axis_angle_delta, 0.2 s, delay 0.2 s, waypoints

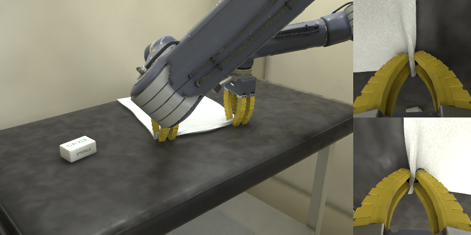R 543 110 5, 4 0 -100, 100 0 4, 7. L 541 358 5, 4 0 -100, -100 1 -4, 7. Camera -363 757 474, 83 -40 -38, -44 -90 0

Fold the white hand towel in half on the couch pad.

right position: 0.7 0.1 -0.2; rotation: -0.06 1.00 0.04 0.7; gripper: 0.6
left position: 0.7 0.1 0.0; rotation: -0.30 0.88 0.36 0.2; gripper: 0.4
